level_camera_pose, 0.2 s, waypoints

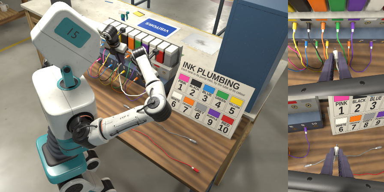R 82 854 975, 31 93 21, 57 -1 -82, 13. L -105 875 1227, 18 93 32, 87 -1 -49, 13. Base. Camera 1071, 2 69 73, 100 -3 0
R521714494531593521557499418013 L474719557518593532587499451013 B500500500

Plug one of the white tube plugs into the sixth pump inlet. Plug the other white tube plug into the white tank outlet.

R515714498529593524564500423000 L473727562521593531583500444000
